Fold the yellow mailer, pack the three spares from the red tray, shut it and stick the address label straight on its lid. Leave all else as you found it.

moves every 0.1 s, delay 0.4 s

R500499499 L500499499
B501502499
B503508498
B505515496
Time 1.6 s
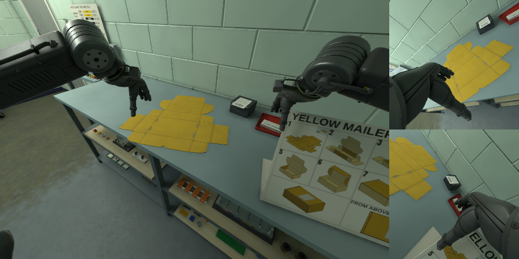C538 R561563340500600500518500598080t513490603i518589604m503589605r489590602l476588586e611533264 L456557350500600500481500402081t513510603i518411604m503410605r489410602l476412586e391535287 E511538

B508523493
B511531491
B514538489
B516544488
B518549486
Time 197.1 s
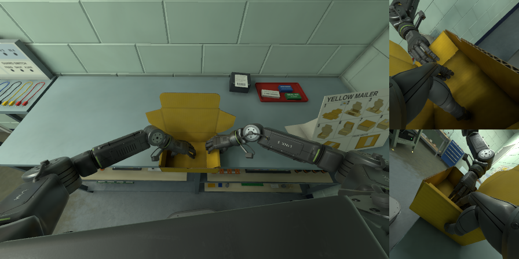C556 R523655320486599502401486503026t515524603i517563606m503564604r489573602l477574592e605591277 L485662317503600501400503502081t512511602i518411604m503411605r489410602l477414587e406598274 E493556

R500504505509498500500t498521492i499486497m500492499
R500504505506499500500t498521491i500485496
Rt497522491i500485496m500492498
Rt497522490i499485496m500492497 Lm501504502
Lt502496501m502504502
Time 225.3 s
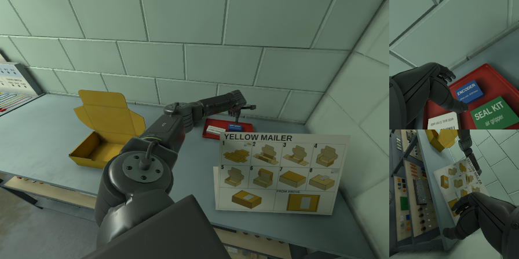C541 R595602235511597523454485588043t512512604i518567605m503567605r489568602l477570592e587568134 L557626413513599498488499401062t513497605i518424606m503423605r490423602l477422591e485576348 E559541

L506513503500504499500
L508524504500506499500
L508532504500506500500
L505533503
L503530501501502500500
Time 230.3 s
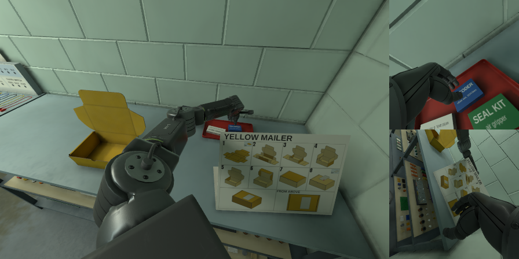C541 R595602235511597523454485588043t512512604i518567605m503567605r489568602l477570592e587568134 L556633414514599498482500402018t513475605i517445606m504445605r489445603l476444592e485579347 E559541

L491501500t500508500i500492500m500492500r500492500l500492500
L493500501t500513500i500488500m500488500r500489500l500488500
L496499500t500516500i500484500m500484500r500487500l501487499
L498499499t500513500m500488500r500488499l501491498
Ll500494498
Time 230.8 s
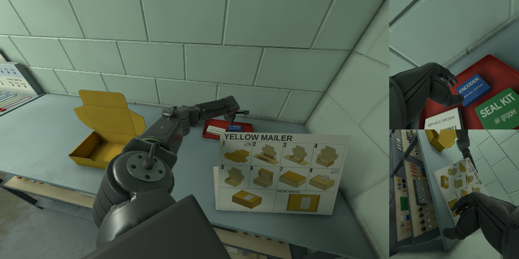C541 R595602235511597523454485588043t512512604i518567605m503567605r489568602l477570592e587568134 L552634415514599498484500401030t513482605i517439606m503439605r489438603l476437592e481578347 E559541

hold
hold
L499503499
L499510499
L499517499
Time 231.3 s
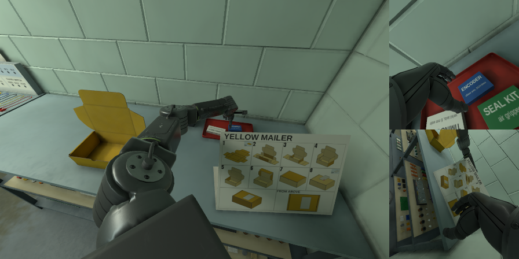C541 R595602235511597523454485588043t512512604i518567605m503567605r489568602l477570592e587568134 L550634415514599498484500401065t513499605i518422606m503422605r489422602l477422591e480578347 E559541

L500521499
L499520499
L499515499t500501500i500498500l500501500
L501509500t500499500i500499500m500501500
L503504502t500491501i500503500m500503500r500502500l500501501
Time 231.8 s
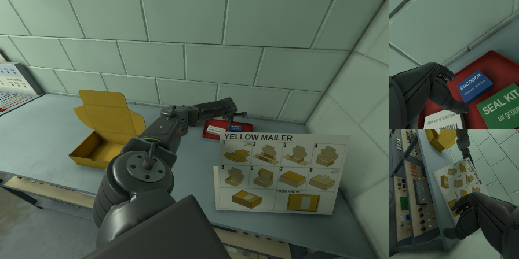C541 R595602235511597523454485588043t512512604i518567605m503567605r489568602l477570592e587568134 L550638415514599498484500401066t513500605i518422606m503421605r489421602l476420590e482580347 E559541

L507501502t500497500i500503500m500502500
L511499502t500499500i500499500r500503500l500502501
L512499501t500493500i500502500m500503500
L511499499t501483499i500508500m500505499
L507499498t501477497i500512500m500507499
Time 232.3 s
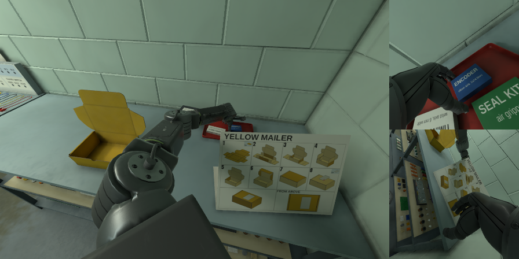C541 R595602235511597523454485588043t512512604i518567605m503567605r489568602l477570592e587568134 L551644416514599498484500401060t513495605i518423606m503424605r489423602l476421590e485582346 E559541

Lt500507499i500499499m500498500
Lt500513499
Lt500514499i500497499
Lt500497500i500503500m500504500r500504500l501505501
Lt500495500i500506500r500506500l501507501
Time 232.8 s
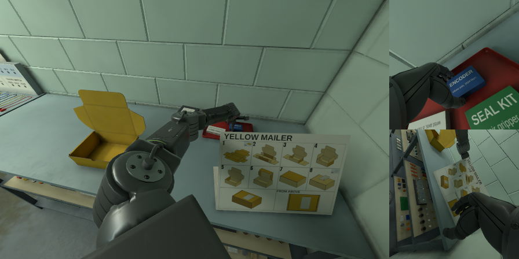C541 R595602235511597523454485588043t512512604i518567605m503567605r489568602l477570592e587568134 L555644416513599498484500401046t513486605i518427606m503427605r489424602l476423591e490583345 E559541

Li500506500m500505500l500506500
Lt500495500i500506500m500505500r500505500l500504500
Lt500495500i500505500m500505500r500505500l500504500
Lt500499500i500500501m500505500r500505500l500505500
Lt500494500i500502500m500501500r500504500l500503500
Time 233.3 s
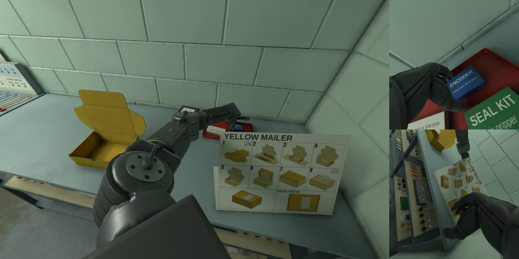C541 R595602235511597523454485588043t512512604i518567605m503567605r489568602l477570592e587568134 L555644416513599498484500401051t513493604i518429605m503428605r489429602l477429592e490582345 E559541

Lt501484498i500508499m500502499
Lt501475496i500512498m500505499
Lt501475495i500513498m500507498
Lt502476495i500515498m500509498r500502500l500501500
Lt502476495
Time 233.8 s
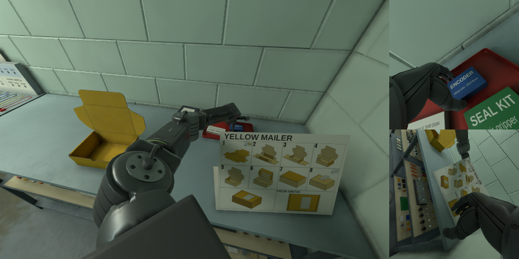C541 R595602235511597523454485588043t512512604i518567605m503567605r489568602l477570592e587568134 L555644416513599498484500401047t513491604i518432605m503432605r489436602l477435592e490582345 E559541

hold
Li499515498l500501500
L499497499
L499489499
L497478498
L489467494
L478460488
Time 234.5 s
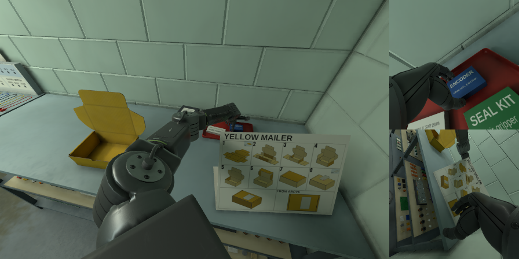C541 R595602235511597523454485588043t512512604i518567605m503567605r489568602l477570592e587568134 L555644416513599498484500401045t513489604i518432605m503431605r489438602l477436592e490582345 E559541

L464461480
L454465474
L449470471
L447472470
L446474469
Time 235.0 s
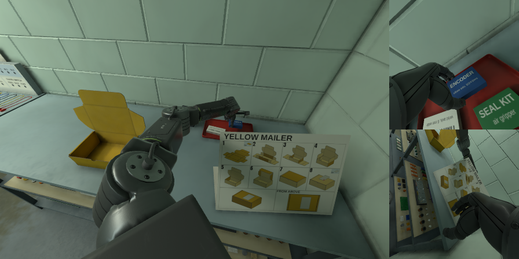C541 R595602235511597523454485588043t512512604i518567605m503567605r489568602l477570592e587568134 L547630411514599499484501401045t513489604i517432605m503431605r489438602l477437592e477577348 E559541

L444478468
L443482467
L442487467
L442491467e455452474
L441495467
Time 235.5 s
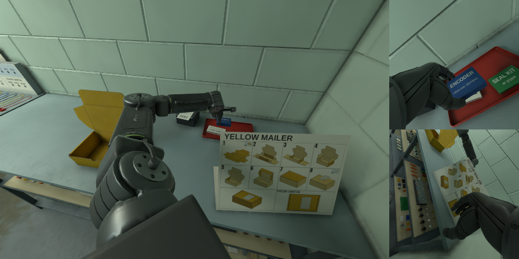C541 R596602235511597523454485588043t512512604i518567605m503567605r489568602l477570592e587568134 L527620400514599499484501401045t513489604i517432605m503431605r489438602l477437592e449563346 E559541

L441497467
L441499466
L441499466
L441499466
L441499467
